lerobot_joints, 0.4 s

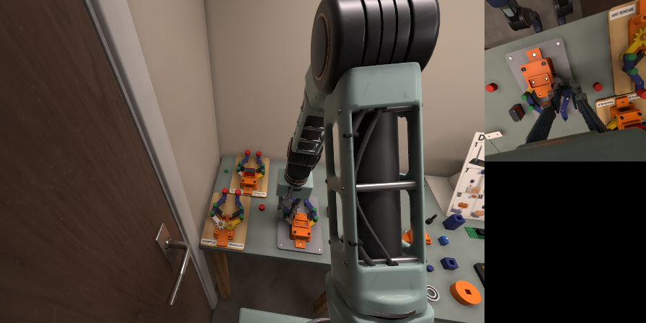R joints -16 36 -9 122 14 23 -4, 426 59 859, 0 0 -100, 0 100 0, 21. Torso joints 400. Base. Camera -1 146 1537, 68 10 -73, 14 -99 0
{"j1.pos": -16.3, "j2.pos": 35.6, "j3.pos": -9.1, "j4.pos": 122.5, "j5.pos": 14.0, "j6.pos": 22.9, "j7.pos": -4.0, "grip.pos": 15, "t1.pos": 400.4, "forward.pos": 0.0, "left.pos": 0.0, "turn_left.pos": 0.0}

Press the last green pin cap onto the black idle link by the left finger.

{"j1.pos": -18.0, "j2.pos": 31.1, "j3.pos": -10.1, "j4.pos": 121.3, "j5.pos": 11.3, "j6.pos": 28.3, "j7.pos": -4.5, "grip.pos": 15, "t1.pos": 400.4, "forward.pos": 0.0, "left.pos": -0.1, "turn_left.pos": 0.0}
